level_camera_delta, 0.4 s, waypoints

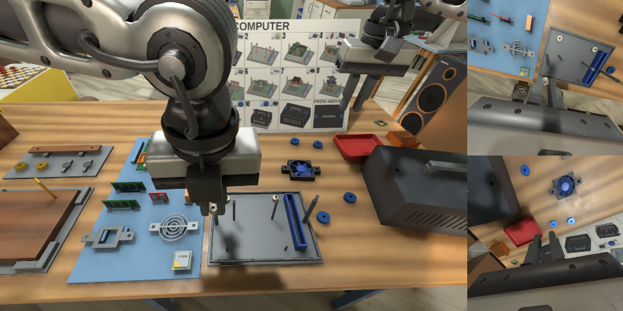R 255 223 386, 0 100 0, -98 0 17, 17. L -30 250 152, 0 100 0, 100 0 6, 12. Base. Head -6 45. Camera 371, 0 70 71, 100 0 0

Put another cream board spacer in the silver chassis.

R500500500 L521565481499504500488
